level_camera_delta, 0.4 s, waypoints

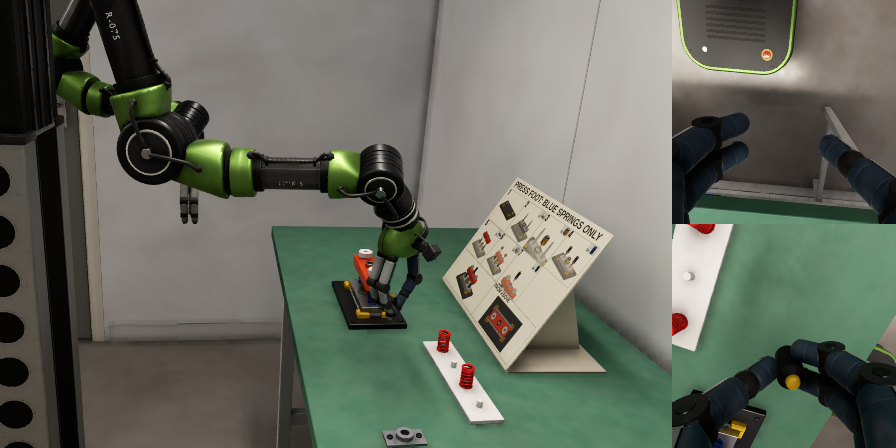R 127 437 955, -5 100 -5, -78 -7 -62, 8, tips 0 -12 145, 12 13 147, -12 13 146. L -320 444 1410, 1 100 -5, -14 5 99, 50, tips 0 34 145, 12 -33 147, -12 -33 147. Base. Camera 1366, 2 30 95, 100 -7 0

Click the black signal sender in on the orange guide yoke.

R486462671501485500492t500515493i500487496m500488496 L500500500500500500500t500500500i500500500m500500500 B500500500
